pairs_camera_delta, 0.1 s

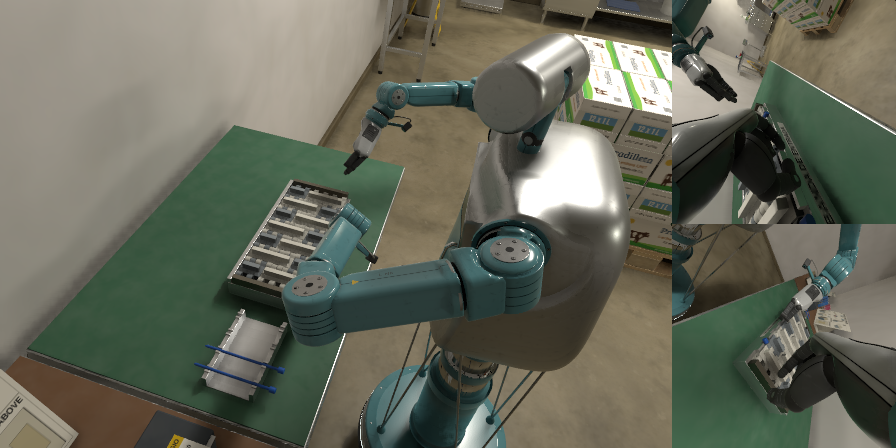R 37 -157 1347, -48 56 68, -30 62 -72, 11, tips 16 29 124, 15 65 126, 6 44 74. L -12 56 1223, -43 58 69, -30 63 -72, 8, tips 18 -30 106, 18 -64 108, 6 -44 74. Base. Camera 911, 8 -74 -67

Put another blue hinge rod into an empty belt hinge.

R: position x=+0 y=+0 z=+0 grip=+1 thumb thumb_x=-1 thumb_y=+0 thumb_z=+0 index index_x=-1 index_y=+0 index_z=-1 middle middle_x=+0 middle_y=+0 middle_z=-1 | L: position x=+1 y=-11 z=-23 rotation rx=-0.5 ry=+0.6 rz=-0.7 grip=-1 thumb thumb_x=+0 thumb_y=+0 thumb_z=+0 index index_x=+0 index_y=+0 index_z=+0 middle middle_x=+0 middle_y=+0 middle_z=+0 | base forward=+0 left=+0 turn_left=+0.0
